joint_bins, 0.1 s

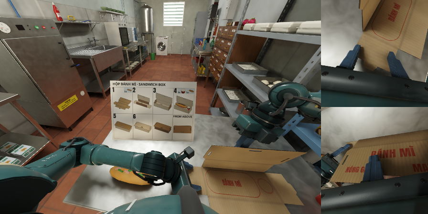R joints 94 58 -89 115 -71 89 49, 371 -198 960, -19 20 -96, 13 -97 -22, 0. L joints 45 29 -82 130 -150 62 28, 301 -68 837, 26 -65 -71, -93 -37 0, 62. Torso joints 355. Base. Camera 112 19 1297, 78 17 -60, 21 -98 0

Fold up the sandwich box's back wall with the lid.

122 140 126 143 115 115 126 0 128 128 128 128 128 128 128 145 128 128 128 128
